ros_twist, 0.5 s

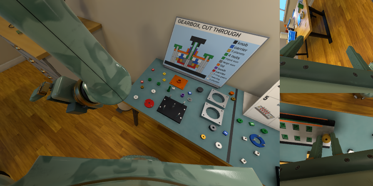R 126 -578 801, 2 0 -100, 15 99 1, 21. L 291 242 1047, 3 85 -53, 20 -52 -83, 110. Base. Camera 158 3 1310, 56 3 -83, 5 -100 0

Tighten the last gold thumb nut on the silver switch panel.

right_twist: {linear: {x: 0.001, y: 0.000, z: 0.001}, angular: {x: 0.00, y: 0.00, z: -0.03}}
right_gripper: {position: 0.036}
left_twist: {linear: {x: 0.000, y: 0.000, z: 0.000}, angular: {x: 0.00, y: 0.00, z: 0.00}}
left_gripper: {position: 0.110}
cmd_vel: {linear: {x: 0.000, y: 0.000}, angular: {z: 0.000}}
